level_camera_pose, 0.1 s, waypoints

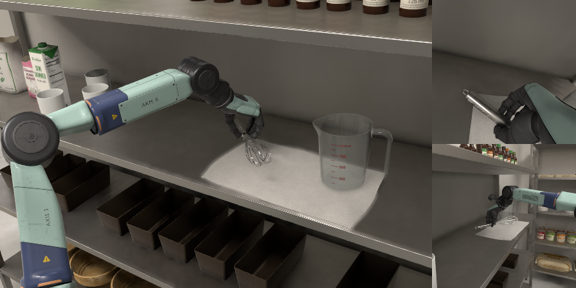R 24 570 1148, -2 98 18, 91 -6 40, 15, tips 16 33 124, 21 65 125, 4 61 125, -12 57 122, -27 59 109. Camera 640, -4 46 89, 100 8 0
R506642537498598518591494540015t500500500i500500500m500500500r500500500l500500500

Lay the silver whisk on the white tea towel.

R517643527497598518587494548001t501515495i499491497m500493497r500498499
